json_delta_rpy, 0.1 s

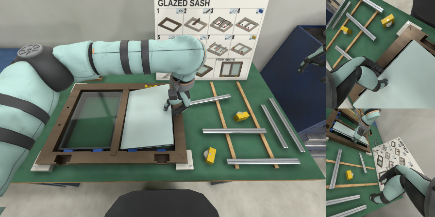R 441 -407 200, 0 0 -100, 71 71 0, 25, tips 13 13 104, 13 65 106, 5 37 62. L 429 -31 60, 2 62 -78, 1 78 62, 14, tips 13 -30 103, 20 -57 107, 4 -56 108. Base. Camera 184 -5 431, 56 -2 -83, -3 -100 0

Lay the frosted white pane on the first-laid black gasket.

{"right": {"grip": 0.32}, "left": {"grip": 0.30, "thumb": {"thumb_x": 0.0, "thumb_y": 7.4, "thumb_z": 1.0}, "index": {"index_x": -0.9, "index_y": -8.6, "index_z": -1.0}, "middle": {"middle_x": -0.1, "middle_y": -7.1, "middle_z": -1.1}}}
